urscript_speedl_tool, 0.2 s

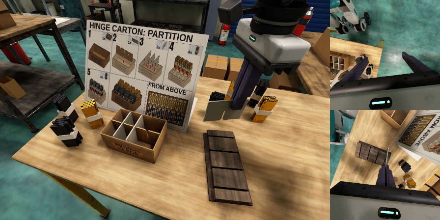R 172 247 270, 0 100 1, -10 -1 99, 2. L -477 159 200, 0 100 0, -100 0 -5, 128. Base. Head -3 45. Camera 415, 0 71 71, 100 0 0

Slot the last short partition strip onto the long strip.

speedl(in_tool([0.115, 0.024, -0.007, 0.04, -0.01, -0.69]), a=5) # right
rq_move(255) # right
speedl(in_tool([0.000, 0.000, 0.000, 0.00, 0.00, 0.00]), a=5) # left
rq_move(0) # left
set_base([0.000, 0.000, 0.00])
set_head([0.00, 0.00])
